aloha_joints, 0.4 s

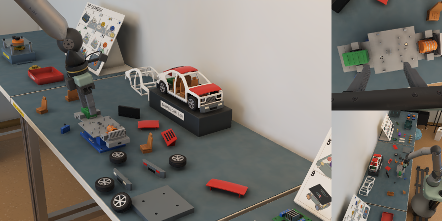R joints -16 13 -33 130 14 29 -24, 431 -107 115, 18 -6 -98, -8 -100 5, 68. Torso joints 526. Base. Camera -83 -1351 671, 50 77 -39, 84 -54 0
[-0.271, 0.226, -0.580, 2.275, 0.244, 0.501, -0.415, 0.62, 0.526, 0.000, 0.000, 0.000]

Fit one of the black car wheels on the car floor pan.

[0.025, 0.172, -0.516, 2.425, 0.714, 0.233, -1.044, 0.62, 0.525, 0.000, 0.000, 0.000]
